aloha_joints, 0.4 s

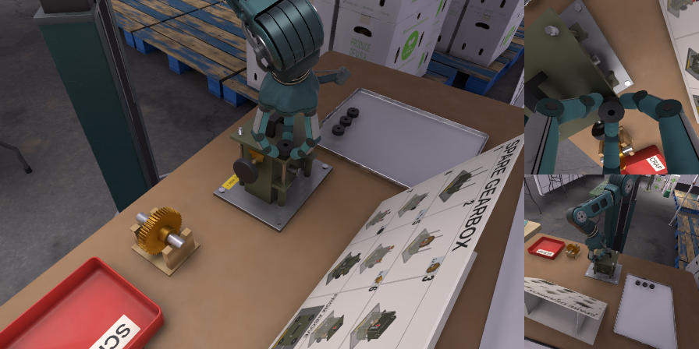R joints 73 46 34 25 -111 39, 257 -431 163, 0 0 -100, -35 -94 0, 24, tips 0 -21 151, 17 10 151, -18 10 151. Torso joints 817. Base. Camera 120 -893 571, 14 69 -70, 98 -19 1
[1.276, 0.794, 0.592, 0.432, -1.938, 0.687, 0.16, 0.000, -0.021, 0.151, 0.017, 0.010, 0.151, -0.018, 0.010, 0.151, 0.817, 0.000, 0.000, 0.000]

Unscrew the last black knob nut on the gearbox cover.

[1.277, 0.793, 0.598, 0.429, -1.944, 0.686, 0.08, 0.000, -0.022, 0.151, 0.018, 0.010, 0.151, -0.018, 0.011, 0.152, 0.817, 0.000, 0.000, 0.000]
